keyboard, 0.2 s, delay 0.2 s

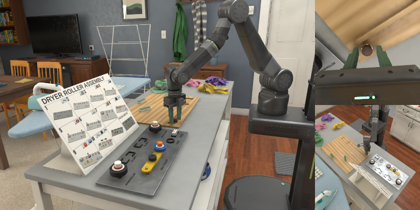R 71 451 1085, 0 100 0, 75 -1 66, 42. Base. Camera 484, -1 33 94, 100 4 0

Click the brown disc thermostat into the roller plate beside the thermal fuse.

> x42
